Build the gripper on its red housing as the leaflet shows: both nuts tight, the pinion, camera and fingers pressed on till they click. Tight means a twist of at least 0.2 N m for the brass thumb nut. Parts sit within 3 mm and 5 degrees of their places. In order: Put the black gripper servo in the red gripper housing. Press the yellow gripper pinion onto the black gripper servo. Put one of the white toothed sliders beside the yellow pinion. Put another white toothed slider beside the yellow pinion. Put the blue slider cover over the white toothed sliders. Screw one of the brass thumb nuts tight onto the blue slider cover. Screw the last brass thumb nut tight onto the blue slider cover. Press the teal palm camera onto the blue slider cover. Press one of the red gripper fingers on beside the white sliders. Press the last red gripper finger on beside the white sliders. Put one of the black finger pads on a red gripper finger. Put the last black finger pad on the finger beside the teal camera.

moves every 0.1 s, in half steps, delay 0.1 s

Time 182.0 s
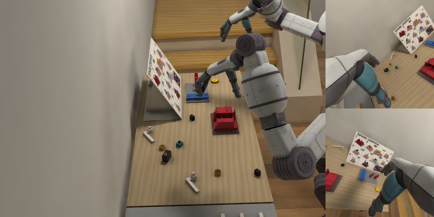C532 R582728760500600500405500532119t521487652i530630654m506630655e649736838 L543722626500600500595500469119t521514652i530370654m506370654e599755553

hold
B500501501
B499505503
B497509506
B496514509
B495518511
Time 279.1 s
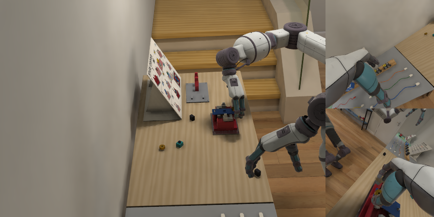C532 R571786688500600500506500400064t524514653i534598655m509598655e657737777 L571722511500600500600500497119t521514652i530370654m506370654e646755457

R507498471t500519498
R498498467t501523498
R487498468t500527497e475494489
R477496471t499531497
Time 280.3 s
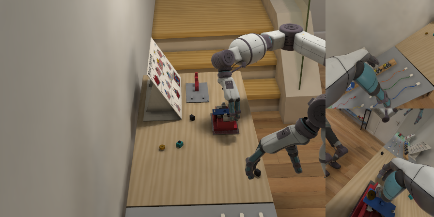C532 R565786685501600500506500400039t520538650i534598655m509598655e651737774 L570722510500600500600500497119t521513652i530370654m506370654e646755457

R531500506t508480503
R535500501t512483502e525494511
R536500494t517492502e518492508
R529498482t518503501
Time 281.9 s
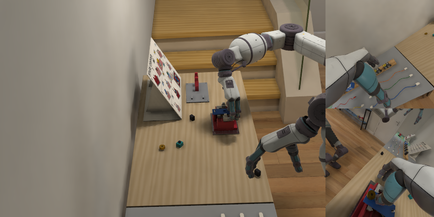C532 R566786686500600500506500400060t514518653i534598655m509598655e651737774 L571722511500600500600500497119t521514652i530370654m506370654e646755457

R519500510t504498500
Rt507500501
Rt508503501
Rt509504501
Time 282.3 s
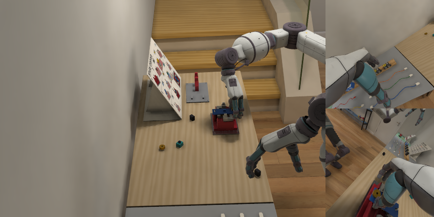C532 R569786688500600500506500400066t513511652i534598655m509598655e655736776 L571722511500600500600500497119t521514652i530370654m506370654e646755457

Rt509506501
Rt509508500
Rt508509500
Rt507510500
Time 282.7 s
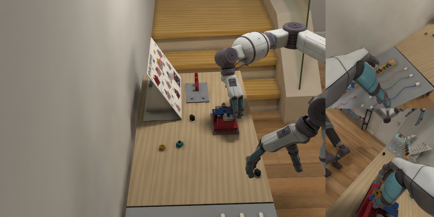C532 R569786688500600500507500400067t519511653i534598655m509598655e655736776 L571722511500600500600500497119t521514652i530370654m506370654e646755457

Rt506511500
Rt506512500
Rt505513500
R508500493t505514499
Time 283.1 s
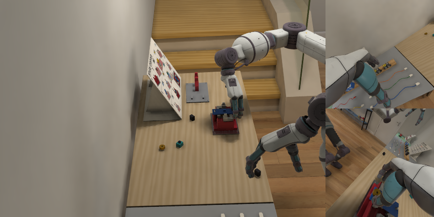C532 R569786688500600500507500400066t522512653i534598655m509598655e655736776 L571722511500600500600500497119t521514652i530370654m506370654e646755457

R520500491t505515499
R527500487t505516499
R525498479t504517499
R514496472t501518499
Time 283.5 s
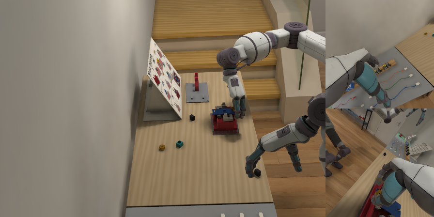C532 R572786688500600501506501400065t524512653i534598655m509598655e657736777 L571722511500600500600500497119t521514652i530370654m506370654e646755457

R500496468t501521498
R491496468t501525498
R483496469t500531497
R474496473t498535497
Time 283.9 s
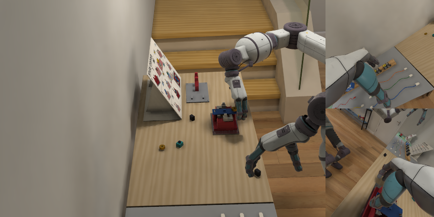C532 R573786685501600501506501400075t526503653i534598655m509598655e656736777 L571721511500600500600500497119t521514652i530370654m506370654e646755457

R469496481t494540496
R467494486t493543496e478494489
R471494493t486546494
R477496499t484548493
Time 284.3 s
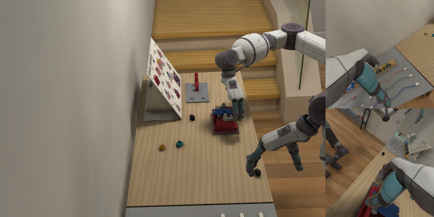C532 R568786685501600501504501400076t538502653i534598655m509598655e652736775 L571721511500600500600500497119t521514652i530370654m506370654e646755457

R488496502t480546492
R494498501t478544492
R505498497t477541491
R508498498t476538491
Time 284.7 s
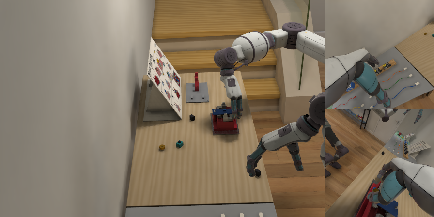C532 R568786688501600501504501400060t538517653i534598655m509598655e654736776 L571721511500600500600500497119t521514652i530370654m506370654e646755457

R500498504t479536490
R492498511t479533490
R487496518t481528491
R485494518t490508499i500497500m500497500
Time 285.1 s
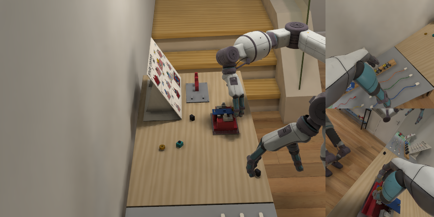C532 R571786692501600501505501400047t526531652i534598655m509598655e658737777 L571721511500600500600500497119t521514652i530370654m506370654e646755457

R489496504t501495502i500495500m500495500
Rt510487504i500495500m500495500
Ri500494500m500495500
R501500502i500494500m500495500
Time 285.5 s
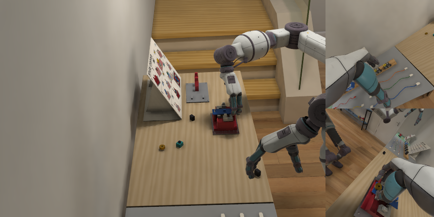C532 R568785694500600500506500400042t518531652i534594655m509594655e657737777 L571722510500600500600500497119t521514652i530370654m506370654e646755456

Rt501498500i500494500m500495500
Ri500494500m500495500
Ri500494500m500495500
R500500500i500494500m500495500
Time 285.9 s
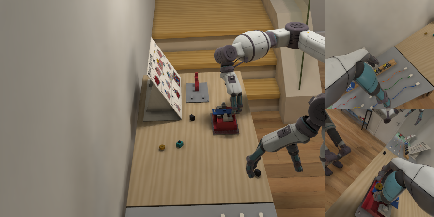C532 R569785695500600500506500400040t521526653i534586655m509588655e658737777 L571722511500600500600500497119t521514652i530370654m506370654e646755457

Ri500494500m500495500
Ri500494500m500495500
Ri500494500m500495500
Ri500494500m500495500
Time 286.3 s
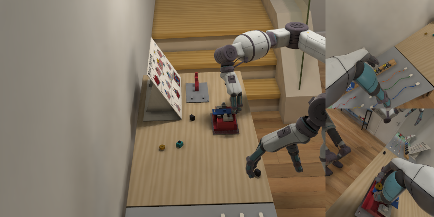C532 R569785695500600500506500400033t521526653i534579655m509582655e658737777 L571722511500600500600500497119t521514652i530370654m506370654e646755457

Ri500494500m500495500
Ri500496500m500495500
Ri499499499m500495500
Ri499500499m500495500
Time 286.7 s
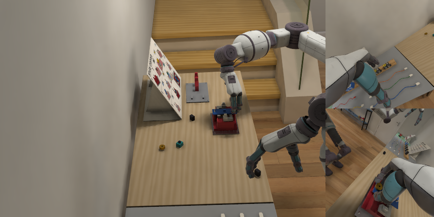C532 R569785695500600500506500400028t521526653i534574655m509575655e658737777 L571722510500600500600500497119t521514652i530370654m506370654e646755457

Rt500503500i499496499m500499499
Rt501513498i499491498m500495497
Rt502525495i498486496m499490495
Rt503533490i497481493m499485493
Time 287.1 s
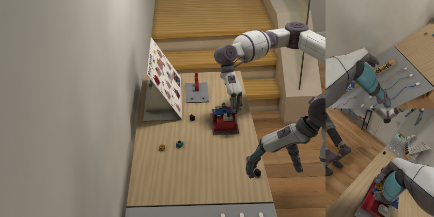C532 R569785694500600500506500400023t521530653i534573655m509573654e658737777 L571722510500600500600500497119t521514652i530370654m506370654e646755457

Rm499486493
Rt503530490i496480493m499483493
hold
R499502503i495480492m499483492
R499504503t503530489
hold
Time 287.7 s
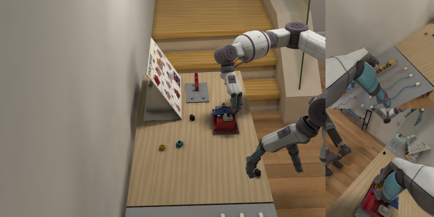C532 R569785694500600500506500400014t522536652i535570655m509571654e658737777 L571722510500600500600500497119t521514652i530370654m506370654e646755457

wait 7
R499504503500512500500
R497502504500526500500e521492509
R497502504500530500500
R499502503501530502500
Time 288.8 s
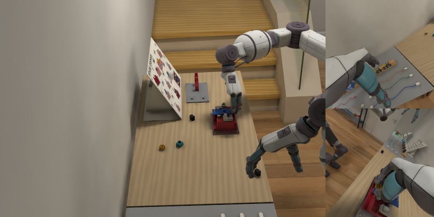C532 R569785694501600500497500400014t522536652i535570655m509571654e660736778 L571722510500600500600500497119t521514652i530370654m506370654e646755457

R497502504501530502500
R497502504500530500500
R497502504498530501500
R497502504498530501500
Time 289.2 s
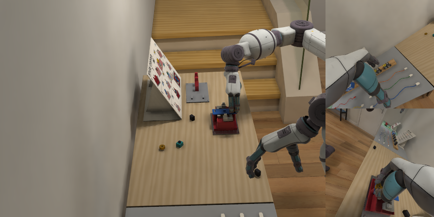C532 R569785694501600500475500403014t522536652i535570655m509571654e665736780 L571722510500600500600500497119t521514652i530370654m506370654e646755457

R497502504500532500500
R497502504501532502500
R497502504501530502500
R497502504500530500500e519494505
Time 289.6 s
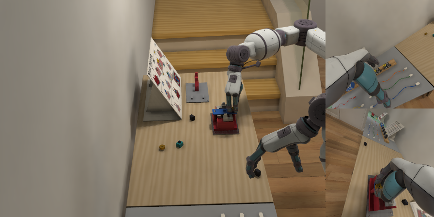C532 R569785694500600500453500412014t522536652i535570655m509571654e670736782 L571722510500600500600500497119t521514652i530370654m506370654e646755457

R497502504500530500500
R497502504501530502500t504531489
R499502503501530502500
R497502504500530500500
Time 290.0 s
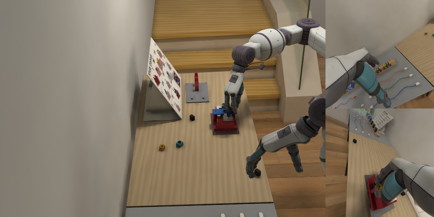C532 R568785694500600500435500424014t522536652i535570655m510571654e674735783 L571722510500600500600500497119t521514652i530370654m506370654e646755457

R499502503500530500500
R499502503501530502500
R499502503501530502500
R499502503500532500500
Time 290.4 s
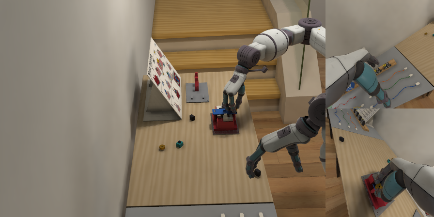C532 R568785695500600500420500440014t522535652i535570655m510571654e676735784 L571722510500600500600500497119t521514652i530370654m506370654e646755457

R499502503500532500500
R499502503500530500500e501490502
R499502503501530502500
R499502503501530502500
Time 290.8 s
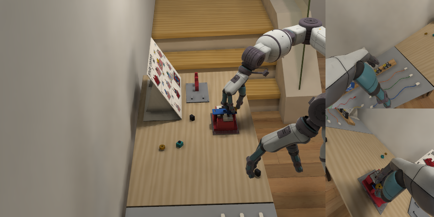C532 R568785695500600499408500460014t521535652i535569655m510571654e676734784 L571722510500600500600500497119t521514652i530370654m506370654e646755457

R499502503502530499500
R499502503502530499500t506531489
R498502501500530500500
R498502501500530500500
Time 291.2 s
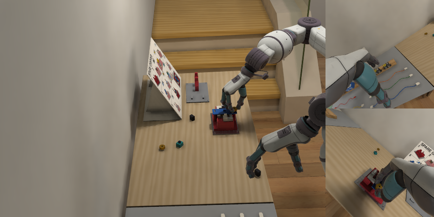C532 R568785695500600500402500482014t521535652i535569655m510571654e675734783 L571722510500600500600500497119t521514652i530370654m506370654e646755457

R499502503500530500500
R499502503502528499500
R498502501502518499500
hold
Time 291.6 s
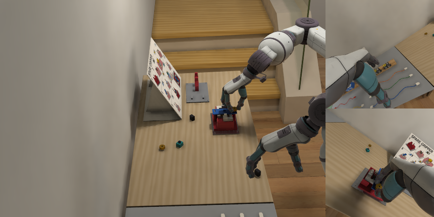C532 R568785695500600499400500504014t521535652i535569655m510571654e671734782 L571722510500600500600500497119t521514652i530370654m506370654e646755457

hold
R499500503t505525492i496486494m498488494
Rt502508498i499495498m499496498
Rt500499500i500501500m501500500
Rm501501500
Rt501500500
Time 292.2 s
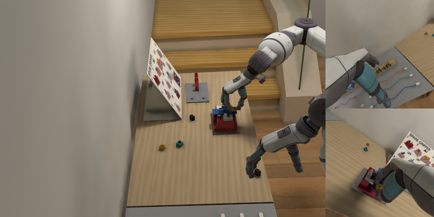C532 R568785695500600500400500507017t520533653i535570655m509571654e670734782 L571722510500600500600500497119t521514652i530370654m506370654e646755457

R500500500t500500499i500501500m500501500
R503500498t500498500i500502500m500503500
R507500496500494500500t500495500i500509500m500509500
R505500497500466500500t500493500i500515499m499515499
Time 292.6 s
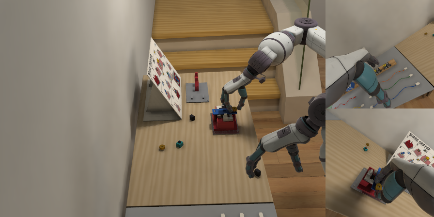C532 R568785695500600500400500507020t521532652i535572655m510573655e670734782 L571722511500600500600500497119t521514652i530370654m506370654e646755457

R502502499500438500500t501495500i498516498m499514499
R501500502500428500500t501498500i499508499m499506500
R500500500498426501500t500501501i499501500e522494506
R497500499497426499500t500503501i500498501m500499501
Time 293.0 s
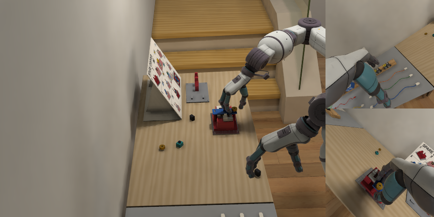C532 R569785695500600501405501469041t521526652i534588654m509588654e676735783 L571722511500600500600500497119t521514652i530370654m506370654e646755457

R497498499497428499500
R498500501497428499500t500503500
R499500503497426499500
R498500501499424498500
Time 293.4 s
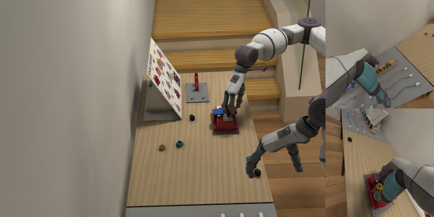C532 R569785695500600501435500424037t521529653i534586655m509587654e674734783 L571722510500600500600500497119t521514652i530370654m506370654e646755457

R497500499499420498500
R499502498499416498500e425502473
R499500498499428498500
R499500498501462497500
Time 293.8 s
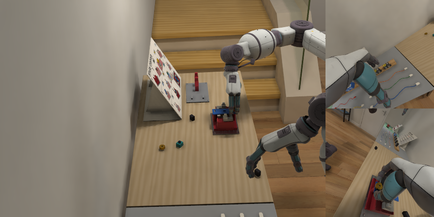C532 R569786695499600500490500401037t521529653i534586655m509587654e663736779 L571722511500600500600500497119t521514652i530370654m506370654e646755457

hold
hold
R500498500500500500500
hold
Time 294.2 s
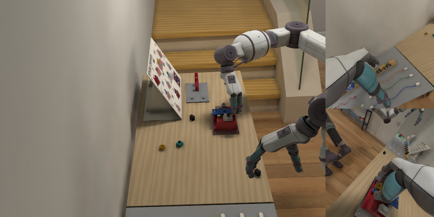C532 R569786695500600500506500400037t521529653i534586655m509587654e658736777 L571722511500600500600500497119t521514652i530370654m506370654e646755457

hold
R500502500t500503500i500496500m500497500
R501502502t500505500i500495500m500495500
Ri500494500m500495500
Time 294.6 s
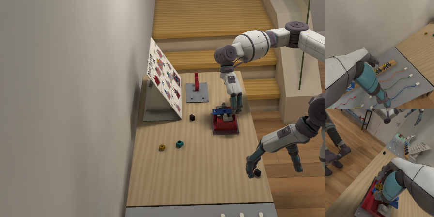C532 R569786695500600500506500400035t521530653i534586655m509586654e658736777 L571722511500600500600500497119t521514652i530370654m506370654e646755457

Rt500504500i500494500m500495500
Rt500504500i500494500m500495500
Rt500504500i500494500m500500499
R500502500t500501500i500499500m500498500
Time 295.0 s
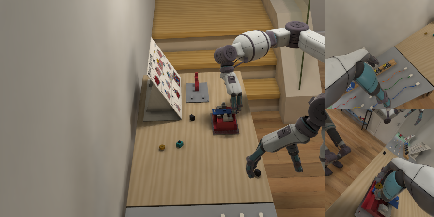C532 R569786695500600500506500400024t522535653i534578655m509581655e658736777 L571722510500600500600500497119t521514652i530370654m506370654e646755457

Rt501508498i499495498m500495498
Rt502520494i498490496m500490497
Rt503531489i497483494m499486494
Rt503533487i497482493m499488494
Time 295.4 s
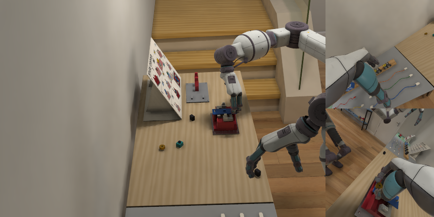C532 R569786695500600500506500400020t522537653i534578655m509576653e658736778 L571722511500600500600500497119t521514652i530370654m506370654e646755457

Rt504533487i497479493m499489495
hold
hold
hold
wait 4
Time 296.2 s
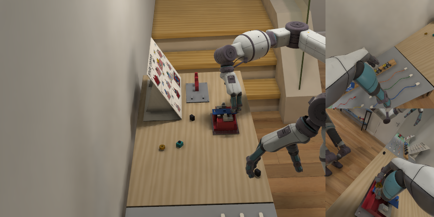C532 R569786695500600499506499400017t522539653i534579655m508573652e658736778 L571722511500600500600500497119t521514652i530370654m506370654e646755457

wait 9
R501502497503512501500t503532488i496478492m500490496
R499500498503524501500
R499500498501530502500
R498500497500530500500
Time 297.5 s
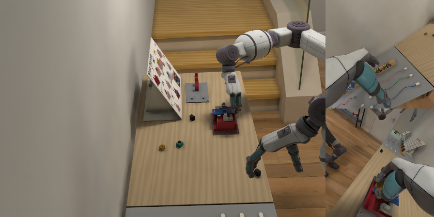C532 R569786695500600500494500400017t520539653i534578655m509574653e660736778 L571722511500600500600500497119t521514652i530370654m506370654e646755457

R499500498500530500500
R499500498501530502500e525490509
R501500497501530502500
R501498497501530502500t508532488
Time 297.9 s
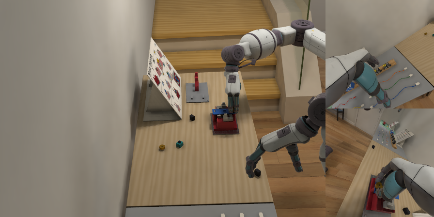C532 R569786695501600499472500404015t517539652i534577655m509573652e666735781 L571722511500600500600500497119t521514652i530370654m506370654e646755457

R501498497501530502500
R501498497501528502500t512532488
R501498497500522500500
R501498497500516500500
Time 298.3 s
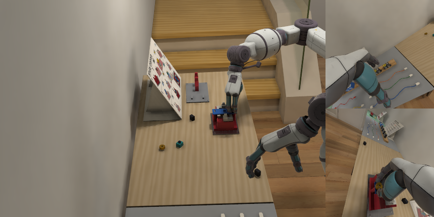C532 R569786695500600500453500412015t514539652i534576655m509573653e671735782 L571722511500600500600500497119t521514652i530370654m506370654e646755457

R500500500500496500500t516533488
hold
hold
Rt516533488
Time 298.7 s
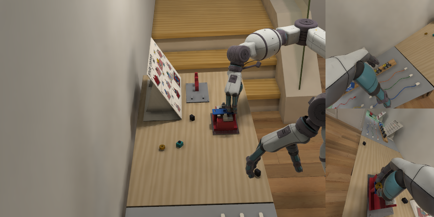C532 R569786695501600499454500411015t515539652i534576655m509573653e671735782 L571722511500600500600500497119t521514652i530370654m506370654e646755457

hold
Rt512523493i497485495m499493497
Rt504507499i499496499m500498499
R502498499t500499500i500501500m500501500
hold
Rt500499500i500502500m500501500
Ri500502500
Rt501497500i500504500m500503500
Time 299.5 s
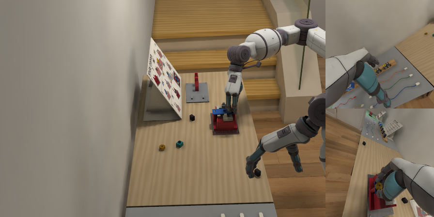C532 R569786695501600499453500412019t514537652i534578655m509575653e671735782 L571722511500600500600500497119t521514652i530370654m506370654e646755457

R502498499501502502500t503494500i500507500m500508500
R503496498501494502500t506491500i500508500m500512501
R502498499501470502500t505494500i500505499m500508501
R500500500500454500500t503498500
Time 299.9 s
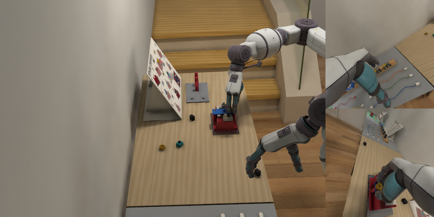C532 R569785695500600500457500409035t519530653i534586655m509585654e671735782 L571722511500600500600500497119t521514652i530370654m506370654e646755457

R497500499500468500500t502501501
R498500501502488499500
hold
hold
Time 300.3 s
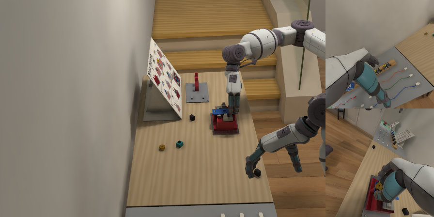C532 R569785695499600500476500403036t521530653i534586654m509586654e666736781 L571722511500600500600500497119t521514652i530370654m506370654e646755457

R500502500t500503500i500499501m500499501
R499504498t500506500i500496501m500496501
Ri500495500m500495500
Rt500505500i500493500m500494500
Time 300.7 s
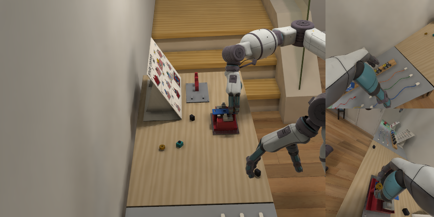C532 R569785695500600500476500403030t521534654i534584655m509584655e666736781 L571722511500600500600500497119t521514652i530370654m506370654e646755457

Rt500500499i500493500m500494500
Ri500494500m500495500
Rt500499500i500493500m500494500
Ri500493499m500494499
